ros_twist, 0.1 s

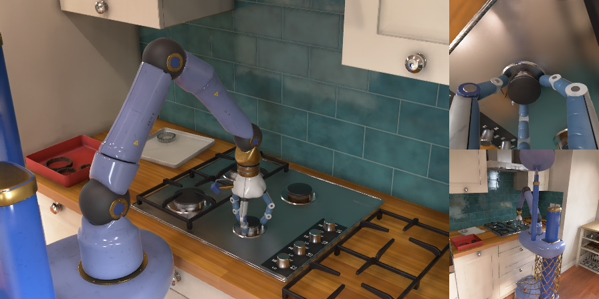R 460 -81 24, 0 0 -100, 92 38 0, 59, tips 0 -38 146, 33 19 146, -32 18 147. Base. Camera -598 -966 882, 67 61 -42, 66 -75 -3

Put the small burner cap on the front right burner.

twist: {linear: {x: 0.000, y: 0.000, z: 0.000}, angular: {x: 0.00, y: 0.00, z: 0.00}}
gripper: {position: 0.066}
thumb: {thumb_x: 0.000, thumb_y: 0.000, thumb_z: 0.000}
index: {index_x: 0.000, index_y: 0.000, index_z: 0.000}
middle: {middle_x: 0.000, middle_y: 0.000, middle_z: 0.000}
cmd_vel: {linear: {x: 0.000, y: 0.000}, angular: {z: 0.00}}
